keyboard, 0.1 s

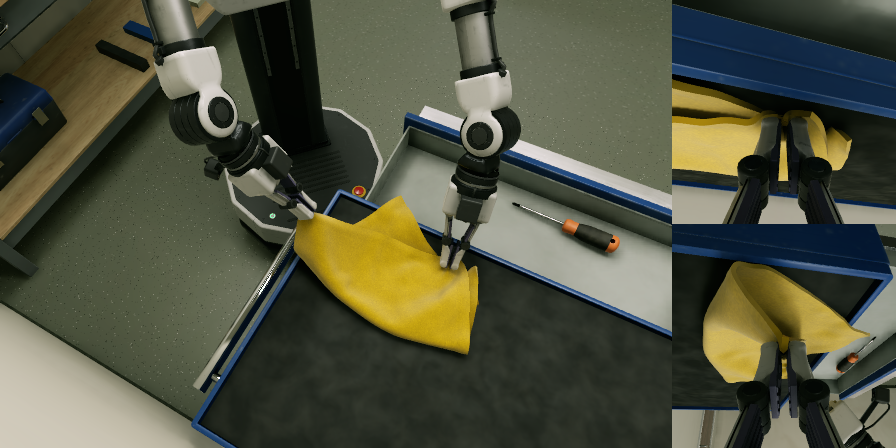R -87 697 413, 51 85 -15, 27 0 96, 3. L 147 783 361, -20 83 -53, 96 5 -28, 4. Camera 1766, -5 88 48, 100 5 0

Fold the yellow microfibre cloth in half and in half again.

R> x3 L> a1 x1
